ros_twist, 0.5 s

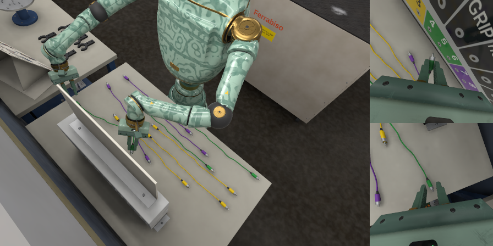R 566 -263 76, 20 39 -90, 98 -15 15, 25. L 551 160 120, 39 19 -90, 66 -74 13, 13. Base. Camera 721 507 982, -41 -28 -87, -68 73 9

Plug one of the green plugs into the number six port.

right_twist: {linear: {x: 0.000, y: 0.000, z: 0.000}, angular: {x: 0.00, y: 0.00, z: 0.00}}
right_gripper: {position: 0.025}
left_twist: {linear: {x: -0.017, y: -0.052, z: -0.022}, angular: {x: 0.17, y: 0.09, z: -1.07}}
left_gripper: {position: 0.000}
cmd_vel: {linear: {x: 0.000, y: 0.000}, angular: {z: 0.000}}
